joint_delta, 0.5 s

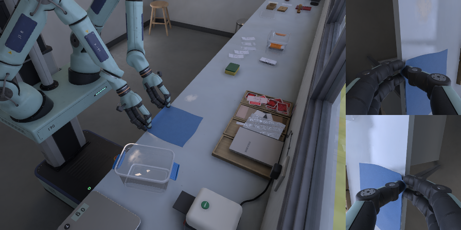R joints -62 53 -23 124 -112 23 -38, 519 71 19, 57 0 -82, -82 0 -57, 0, tips 0 -8 178, 15 9 179, -15 9 180. L joints -5 29 -10 146 29 -38 161, 519 244 18, 57 0 -82, 82 0 57, 0, tips 0 8 178, 15 -8 180, -15 -9 179. Torso joints 461. Camera 1009 -528 773, -37 64 -67, 87 50 0

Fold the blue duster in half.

R549461519443849471112500t500518490i500486493m500486494 L375474383428602708320500t500488494i500510495m500509496
